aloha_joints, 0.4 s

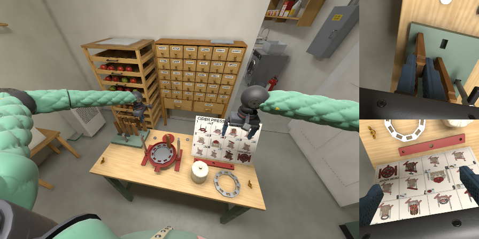R joints 87 56 -89 132 -92 90 -103, 568 -189 353, 0 0 -100, 0 100 0, 110. L joints 86 58 -107 95 86 -69 126, 787 426 155, 0 0 -100, -100 3 0, 11. Torso joints 832. Camera 147 16 798, 73 13 -67, 17 -99 0
[1.502, 1.012, -1.876, 1.654, 1.495, -1.203, 2.208, 0.10, 1.517, 0.970, -1.546, 2.311, -1.614, 1.577, -1.800, 1.00, 0.832]

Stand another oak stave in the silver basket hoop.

[1.521, 1.025, -1.858, 1.672, 1.504, -1.237, 2.208, 0.00, 1.507, 0.970, -1.553, 2.311, -1.628, 1.569, -1.800, 1.00, 0.840]
